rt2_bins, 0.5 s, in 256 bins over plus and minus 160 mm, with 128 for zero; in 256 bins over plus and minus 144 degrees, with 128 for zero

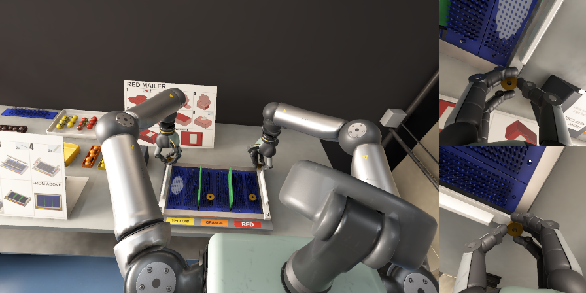R 630 -85 44, -6 -1 -100, 87 48 -6, 22, tips 0 -17 144, 23 6 142, 0 23 147, -23 7 143. L 629 316 43, -8 0 -100, -39 92 3, 22, tips 0 14 143, 23 -1 140, 0 -25 147, -23 -1 139. Base. Camera -81 181 806, 73 -8 -68, 0 -99 11

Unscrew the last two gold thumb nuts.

0 129 126 127 130 127 177 240 128 125 130 128 129 129 128 132 131 128 127 129 127 126 128 131 126 177 239 128 143 138 128 120 132 128 118 133 128 120 132 128 128 128
